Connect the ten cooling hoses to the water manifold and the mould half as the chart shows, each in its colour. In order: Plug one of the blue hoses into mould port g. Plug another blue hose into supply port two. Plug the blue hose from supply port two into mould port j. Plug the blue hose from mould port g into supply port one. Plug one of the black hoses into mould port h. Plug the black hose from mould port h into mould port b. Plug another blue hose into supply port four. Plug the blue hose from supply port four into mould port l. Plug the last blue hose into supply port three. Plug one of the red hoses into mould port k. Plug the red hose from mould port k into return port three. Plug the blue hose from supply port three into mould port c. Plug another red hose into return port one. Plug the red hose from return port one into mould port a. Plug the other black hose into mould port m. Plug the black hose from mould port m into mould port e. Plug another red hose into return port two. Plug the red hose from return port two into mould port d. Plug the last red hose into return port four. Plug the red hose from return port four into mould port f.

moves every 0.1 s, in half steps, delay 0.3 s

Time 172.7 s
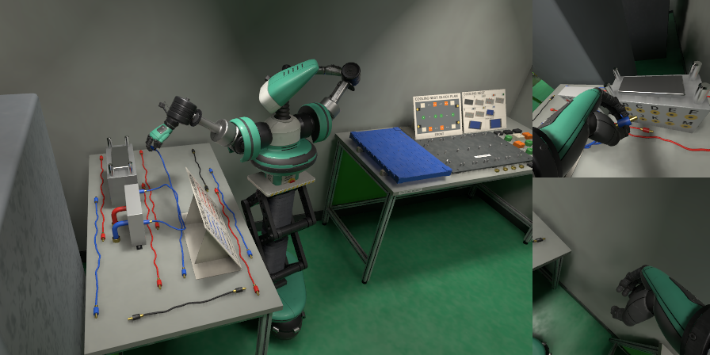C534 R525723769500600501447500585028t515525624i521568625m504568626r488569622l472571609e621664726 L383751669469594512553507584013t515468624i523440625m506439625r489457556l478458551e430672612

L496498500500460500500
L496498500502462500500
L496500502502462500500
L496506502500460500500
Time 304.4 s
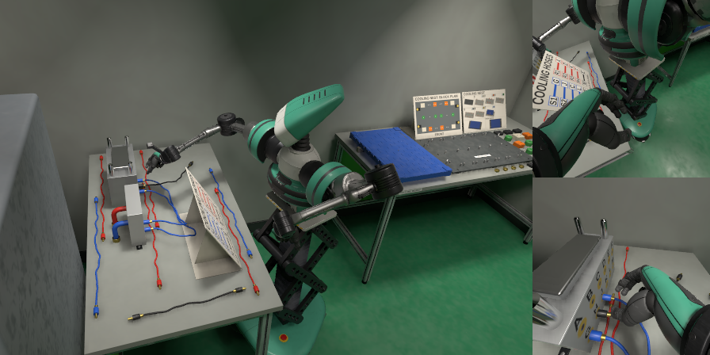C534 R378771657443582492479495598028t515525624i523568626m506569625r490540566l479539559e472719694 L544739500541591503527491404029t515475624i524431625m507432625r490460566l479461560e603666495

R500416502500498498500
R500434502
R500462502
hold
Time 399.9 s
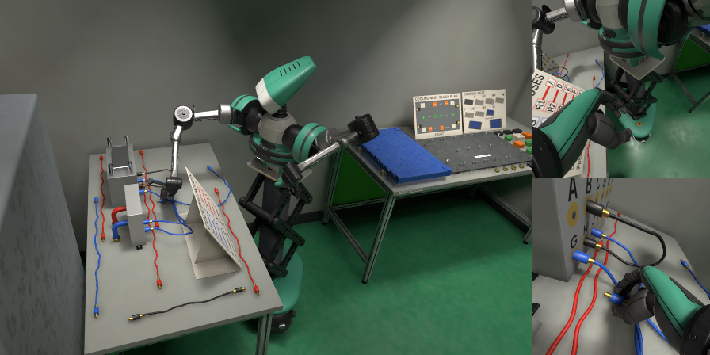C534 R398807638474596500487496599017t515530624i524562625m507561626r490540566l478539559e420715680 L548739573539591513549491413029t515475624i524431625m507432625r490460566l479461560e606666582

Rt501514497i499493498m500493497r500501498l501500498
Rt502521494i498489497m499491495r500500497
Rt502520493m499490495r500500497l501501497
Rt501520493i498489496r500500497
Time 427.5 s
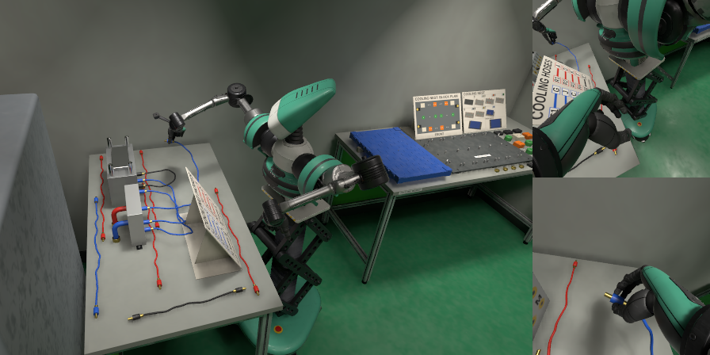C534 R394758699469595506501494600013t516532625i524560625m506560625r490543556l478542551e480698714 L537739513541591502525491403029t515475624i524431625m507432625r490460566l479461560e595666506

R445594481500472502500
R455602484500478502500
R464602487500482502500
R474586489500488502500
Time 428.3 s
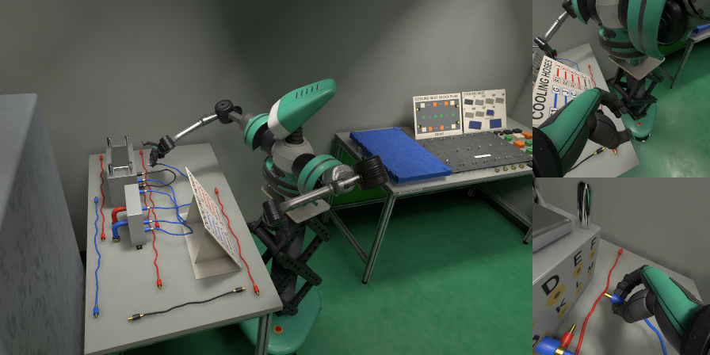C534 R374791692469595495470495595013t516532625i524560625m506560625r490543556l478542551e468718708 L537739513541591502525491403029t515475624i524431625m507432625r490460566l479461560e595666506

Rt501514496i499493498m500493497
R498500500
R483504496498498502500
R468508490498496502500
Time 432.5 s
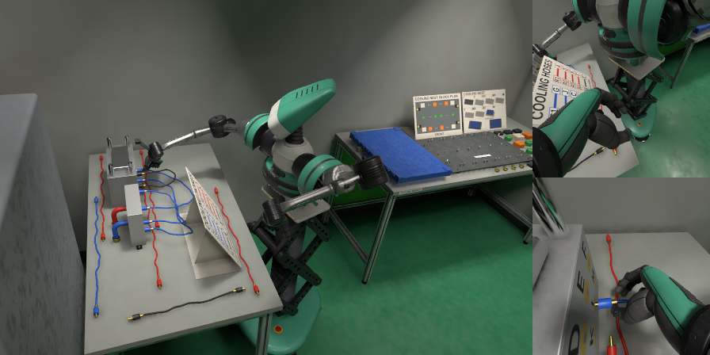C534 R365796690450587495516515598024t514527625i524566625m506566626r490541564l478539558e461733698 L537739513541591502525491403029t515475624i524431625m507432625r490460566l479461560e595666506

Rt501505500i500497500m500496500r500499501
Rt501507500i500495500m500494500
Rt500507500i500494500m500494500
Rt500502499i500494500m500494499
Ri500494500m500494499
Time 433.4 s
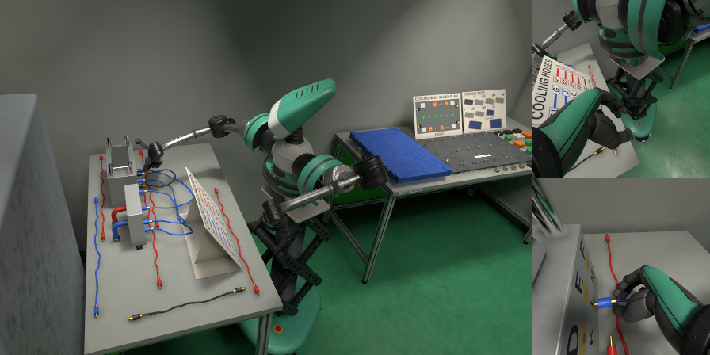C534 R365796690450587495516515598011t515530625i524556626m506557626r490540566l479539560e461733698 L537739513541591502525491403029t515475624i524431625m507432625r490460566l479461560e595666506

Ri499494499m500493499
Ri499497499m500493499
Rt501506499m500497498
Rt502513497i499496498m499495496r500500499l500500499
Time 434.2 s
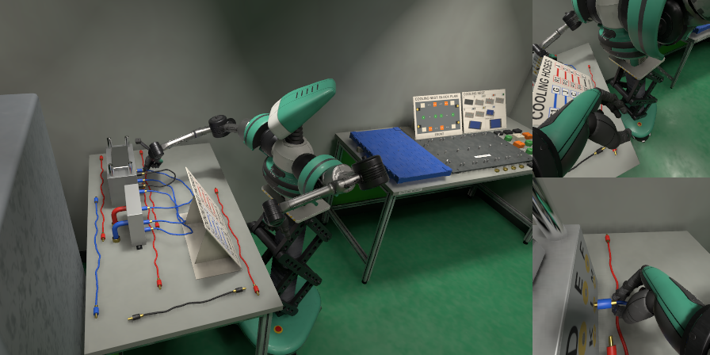C534 R365796690450587495516515598005t514529625i524548625m507552626r490540564l479539558e461733698 L537739513541591502525491403029t515475624i524431625m507432625r490460566l479461560e595666506

Rm499495498
Rr500500497l500500498
R494502497r500501498l500501498
R485502494
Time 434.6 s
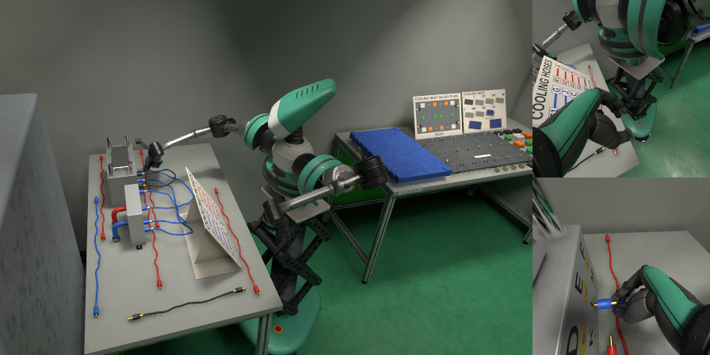C534 R365796690450587495516515598005t513529625i524548625m506552626r490540561l479540555e461733698 L537739513541591502525491403029t515475624i524431625m507432625r490460566l479461560e595666506

R481502492t502512497i499496498l500501499
R479502491t503513497i498495498m500493497r499501499
R478502489t504514497i498494498r499501498l500501499
R478502489t505515496i498494498m499491496
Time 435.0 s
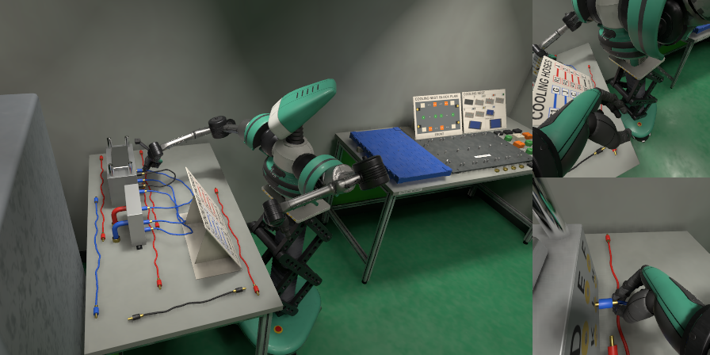C534 R364796690451587495516515598004t512531625i524548625m506552626r490541559l479541553e460734697 L537739513541591502525491403029t515475624i524431625m507432625r490460566l479461560e595666506

R480500487t505516495i498493497m499490495r500501498l500501499
R482498486t506517495i497492497m499489495l500500499
R482496488r500501499
R485498494
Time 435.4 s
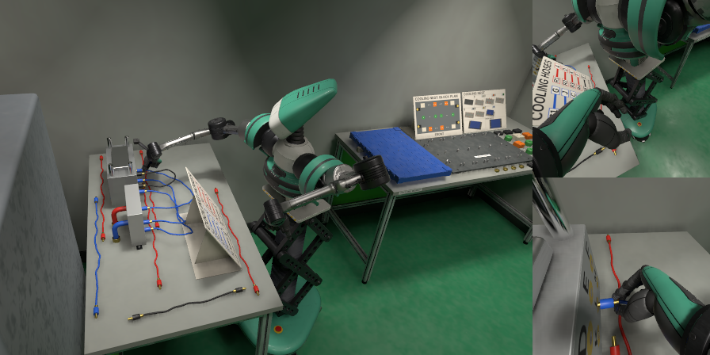C534 R363796690451587496517514598003t511532624i524548625m506553626r490542557l478542552e460735695 L538739513541591502524491403029t515475624i524431625m507432625r490460566l479461560e595666506

R485500496
R486504498
R487504494
R489504489
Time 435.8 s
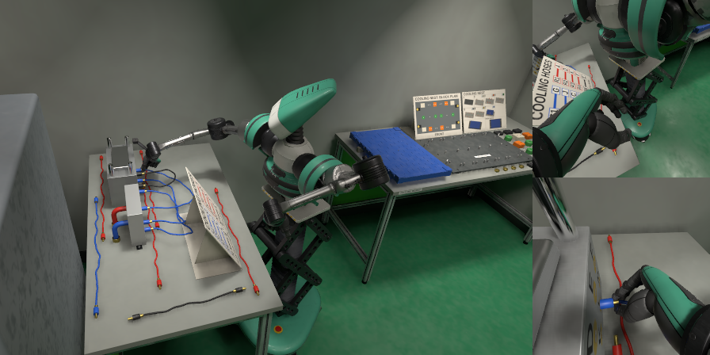C534 R362796689451587496516514598003t511532624i524548625m507552626r490543556l478542551e459735695 L537739513541591502525491403029t515475624i524431625m507432625r490460566l479461560e595666506

hold
hold
hold
hold
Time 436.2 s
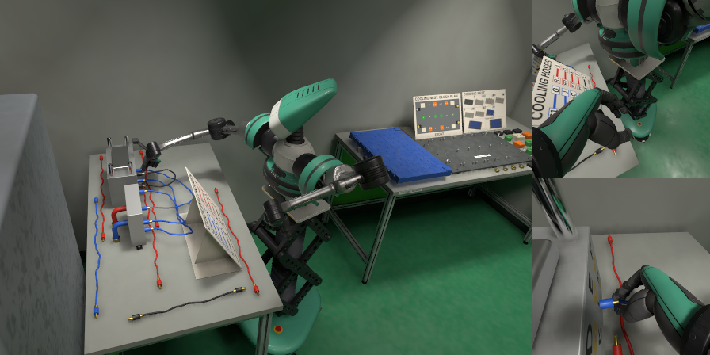C534 R362796689451587496516514598003t511532624i524548625m507552626r490543556l478542551e459735695 L537739513541591502525491403029t515475624i524431625m507432625r490460566l479461560e595666506

R495504495
R502504498
R506504501
R508502503
hold
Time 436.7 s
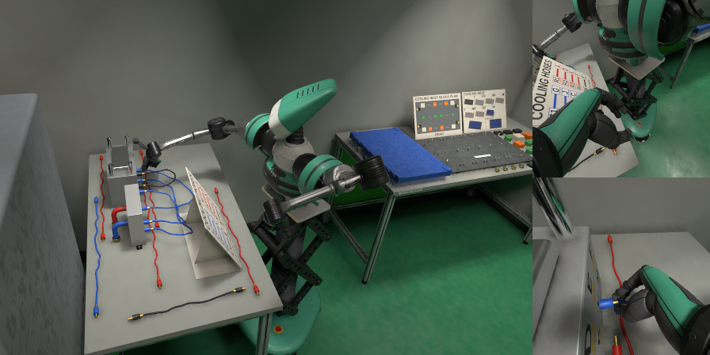C534 R363796689450587495516515598003t511532624i524548625m507552626r490543556l478542551e460734696 L537739513541591502525491404029t515475624i524431625m507432625r490460566l479461560e595666506

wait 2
Rt504516496i498494498m498492496
Rt504507498i500504501m499502498r500498503l501498502
Rt503497499i500515501m499512498r500499505l500499504
Rt503494499i500515500m500515498r500498506l500498505
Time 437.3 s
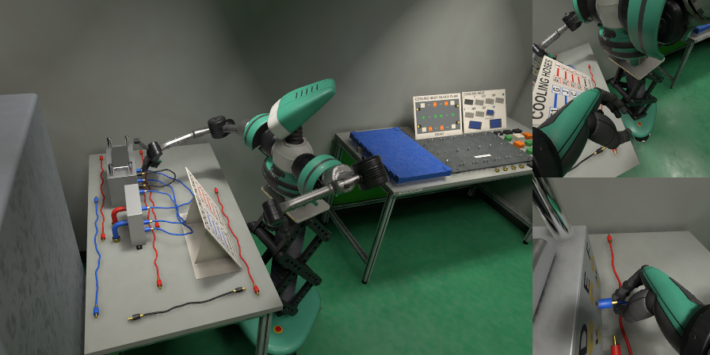C534 R363796689450586495516515598003t512531625i524548625m507552627r490543556l478542551e460733697 L537739513541591502525491404029t515475624i524431625m507432625r490460566l479461560e595666506

Rt502493500i501518499m500514499
Ri500511499m500507500r500500502l500500502
Rt500498500r500500502l501500502
R500500500i499501500m500499500r500500502
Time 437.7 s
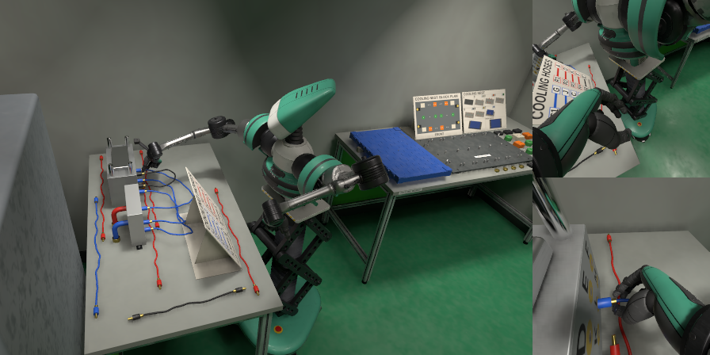C534 R364796690450587495516515598020t515528624i524560625m506565625r490541562l478540556e461733697 L537739513541591502525491403029t515475624i524431625m507432625r490460566l479461560e595666506

R504486501t500501500r500500502l501500502
R513464504r500500502l500500502
R517436508
R513414506
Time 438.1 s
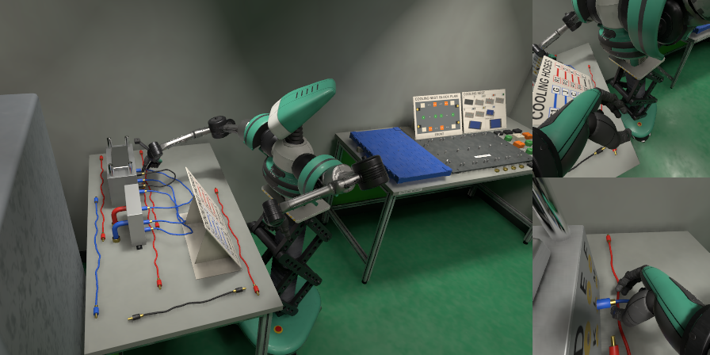C534 R364796690450587495516515598029t515525624i524569625m506569625r490540564l479539558e461733698 L537739513541591502525491403029t515475624i524431625m507432625r490460566l479461560e595666506

R506398503
R502392500
R500392500
R500394500
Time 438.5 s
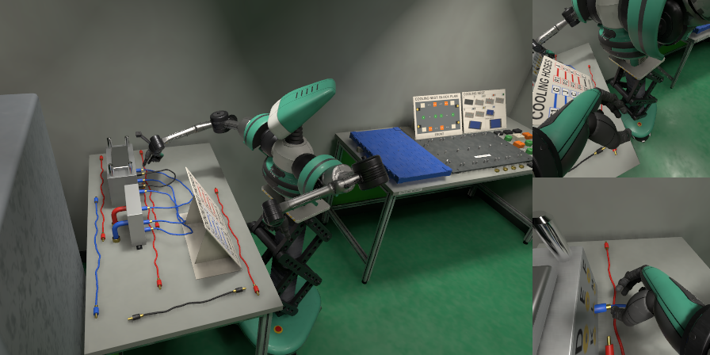C534 R367782691450586495516515598028t515526624i524569625m506568625r490541566l478539560e463725703 L537739513541591502525491403029t515475624i524431625m507432625r490460566l479461560e595666506

R499398508504496497500
R497406523509488495500
R497430539515480494500
R497464553521474493500
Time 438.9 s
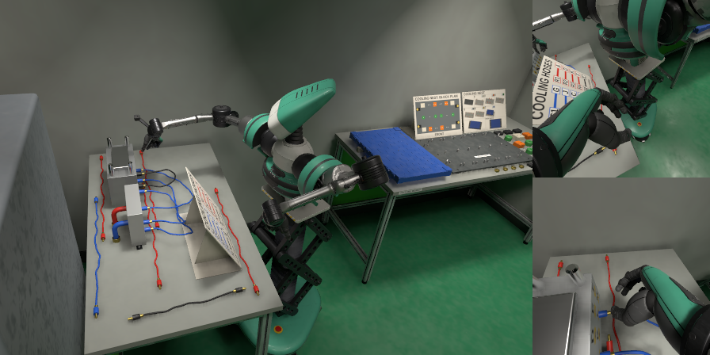C534 R367757691451587495515514598028t515526624i524569625m506568625r490541566l478539560e464720704 L537739513541591502525491403029t515475624i524431625m507432625r490460566l479461560e595666506

R496488559523470493500
R496498561526468495500
R498498561526468497500
R500500559526470497500
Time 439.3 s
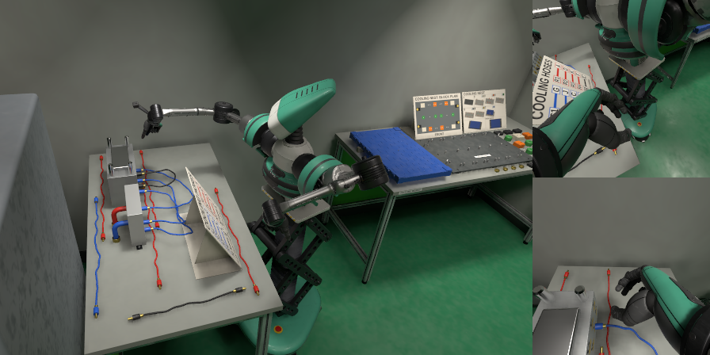C534 R367748700455589499501502600028t515526624i524569625m506568625r490541566l478539560e467714707 L537739513541591502525491403029t515475624i524431625m507432625r490460566l479461560e595666506

R500500559526470499500
R498500561526470501500e537460517
R498498563527470503500e536462515
R498500563527470505500e534464512
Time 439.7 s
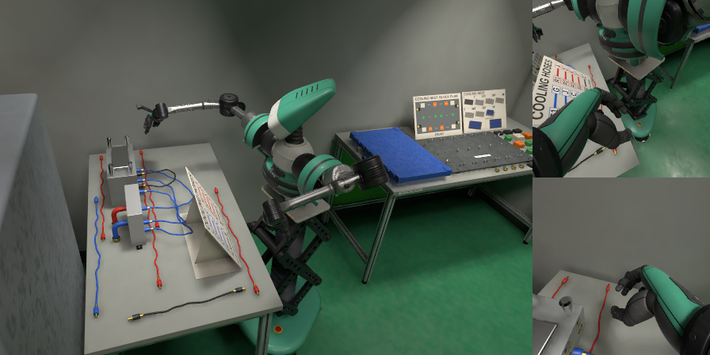C534 R366748712458591506479484596028t515526624i524569625m506568625r490541566l478539560e474705712 L537739513541591502525491403029t515475624i524431625m507432625r490460566l479461560e595666506

R499500557523472505500e529466508
R502502544519478504500e523480507
R502498528512486502500e515486504
hold
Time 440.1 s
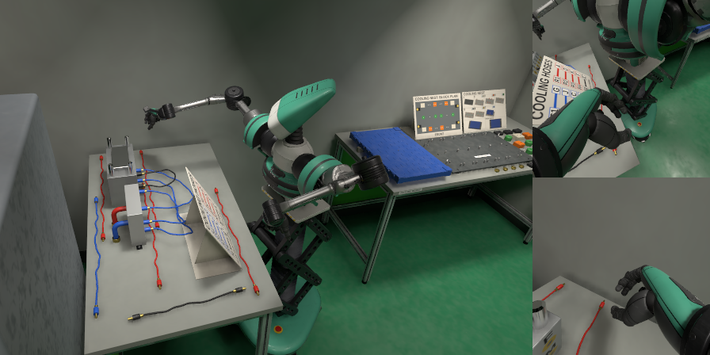C534 R366748727454588514457464583028t515526624i524569625m506568625r490541566l478539560e481697714 L537739513541591502525491403029t515475624i524431625m507432625r490460566l479461560e595666506

hold
hold
B496501500
R500500500 B486504500
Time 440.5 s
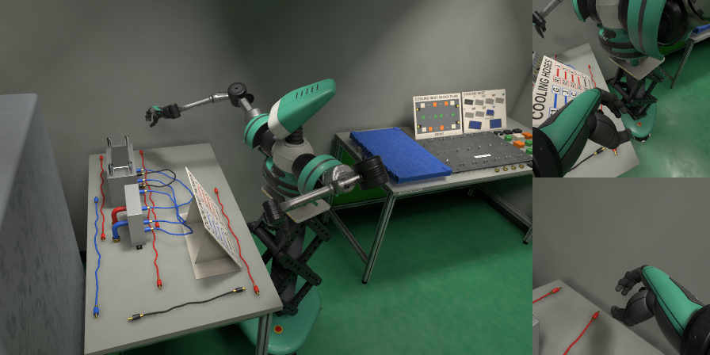C534 R366748730452586516453459578028t515526624i524569625m506568625r490541566l478539560e483696715 L537739513541591502525491403029t515475624i524431625m507432625r490460566l479461560e595666506

B471507500
B457510500
B447513500
B443515500
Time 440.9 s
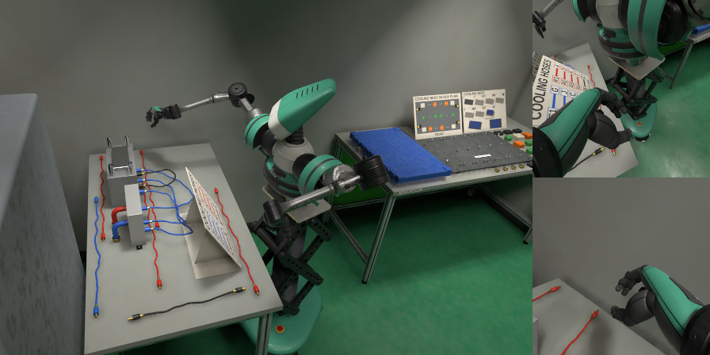C534 R369749731453587516452459578028t515526624i524569625m506568625r490541566l478539560e488696717 L540740514542591502525491403029t515475624i524431625m507432625r490460566l479461560e600666508

B444514500
B451512501
B462509501
B476506500
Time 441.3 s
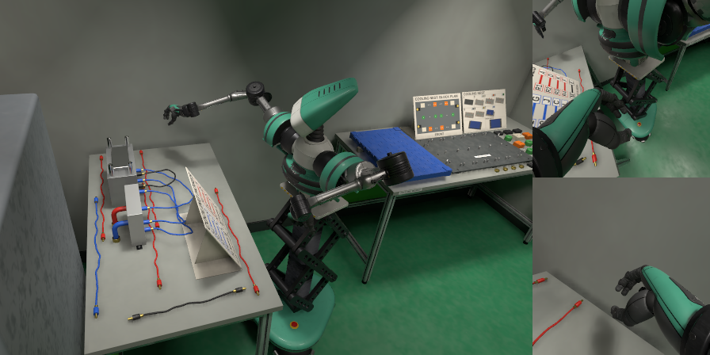C534 R394747740452586516453459578028t515526624i524569625m506568625r490541566l478539560e510696724 L565739523541591502525491404029t515475624i524431625m507432625r490460566l479461560e622666516

B490502501
B498500506
B499499513
B498498522
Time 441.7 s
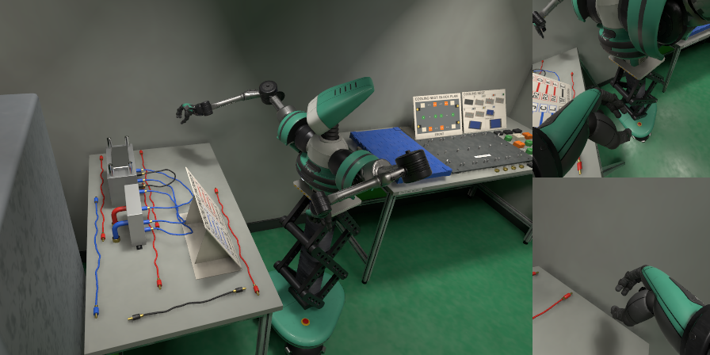C534 R405747744452586516453459578028t515526624i524569625m506568625r490541566l478539560e521696728 L576739527541591502525491404029t515475624i524431625m507432625r490460566l479461560e633666520

B497497530
B496496538
B495495546
B495494554
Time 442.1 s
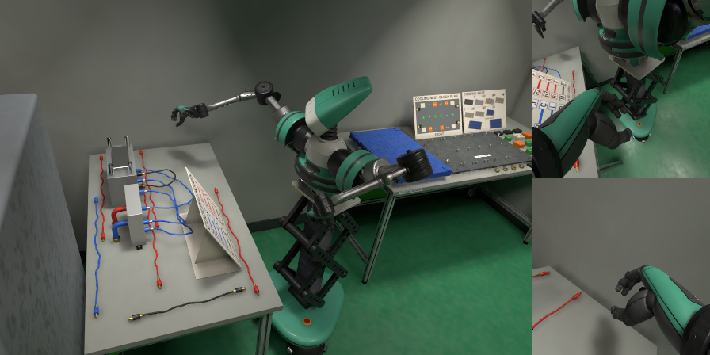C534 R396748731451586512447459575028t515526624i524569625m506568625r490541566l478539560e515696725 L582739527541591505532491406029t515475624i524431625m507432625r490460566l479461560e639666524

B495493560
B494493565
B493492571
B492492576
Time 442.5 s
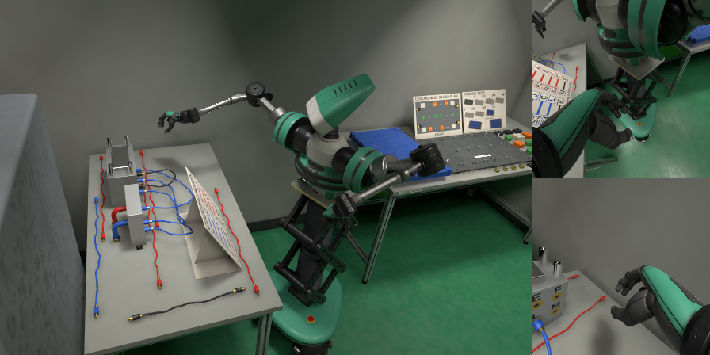C534 R383748707450586506438459567028t515526624i524569625m506568625r490541566l478539560e501696716 L595739530540591510544491411029t515475624i524431625m507432625r490460566l479461560e653666535

B492491580
B492491583
B492490586
B492491587
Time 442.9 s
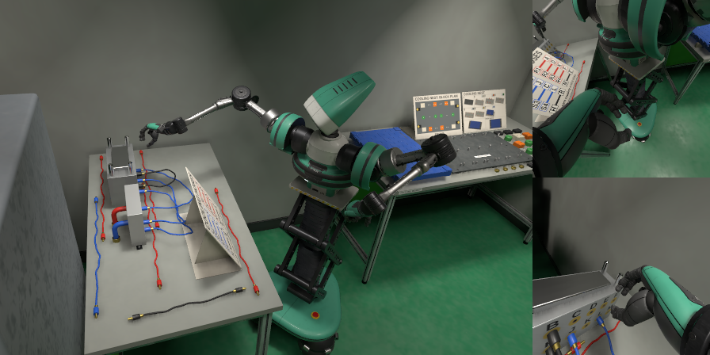C534 R370748666450586495425459552028t515526624i524569625m506568625r490541566l478539560e483696700 L615739538537591519562491422029t515475624i524431625m507432625r490460566l479461560e671666556

B492491588
B492490588
B492490587
B492491585
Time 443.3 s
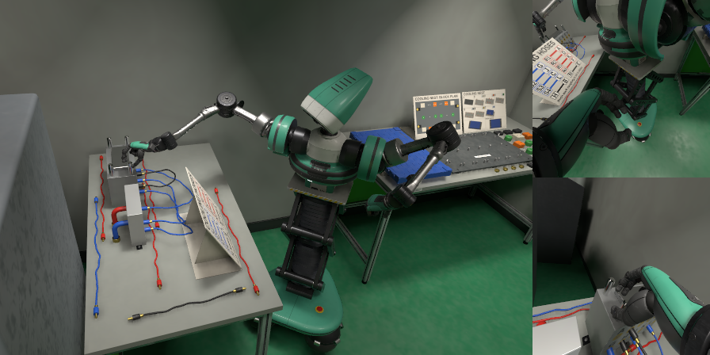C534 R367748609453586481413459529028t515526624i524569625m506568625r490541566l478539560e467696677 L638739554530591528581491442029t515475624i524431625m507432625r490460566l479461560e685666583

B492491582
B492491579
B493492575
B493493570
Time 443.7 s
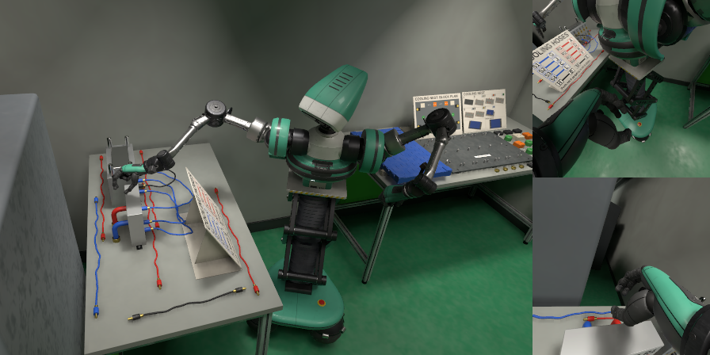C534 R375748567458586472409459510028t515526624i524569625m506568625r490541566l478539560e458696651 L651739571523591534592491461029t515475624i524431625m507432625r490460566l479461560e691666613

B494493564
B494494558
B495494552
B495495545
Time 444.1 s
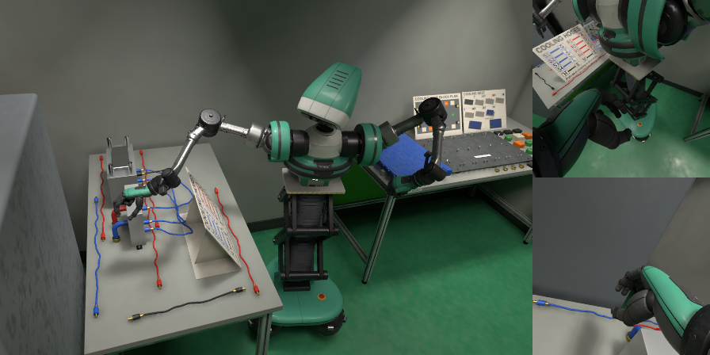C534 R391748529465586464409459491028t515526624i524569625m506568625r490541566l478539560e455696628 L661739589516591538598491480029t515475624i524431625m507432625r490460566l479461560e691666639

B497496537
B497497528
B498498520
B499499512
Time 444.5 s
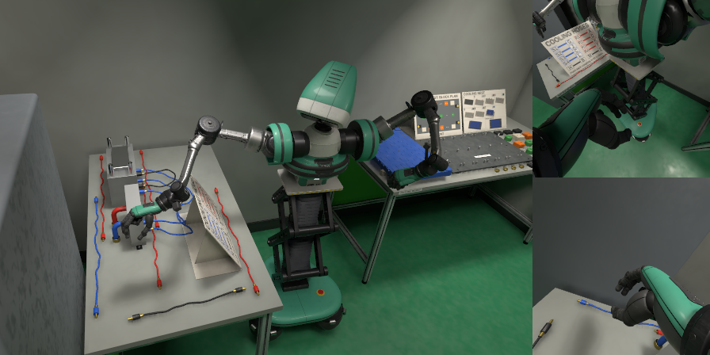C534 R406748505470586459411459478028t515526624i524569625m506568625r490541566l478539560e456696613 L665739603510591540599491495029t515475624i524431625m507432625r490460566l479461560e689666655

B500498505
B500491500
B500481499
B500470500
